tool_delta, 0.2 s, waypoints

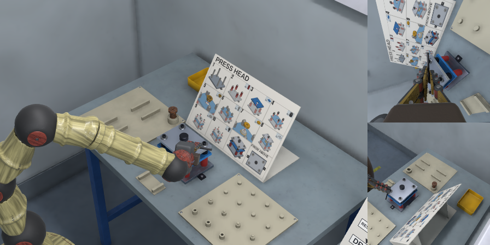R 18 1315 1402, 22 50 84, -13 87 -48, 5. Base. Camera 1470, -1 65 76, 100 1 0

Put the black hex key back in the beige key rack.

R497484496492489493495 B500500500
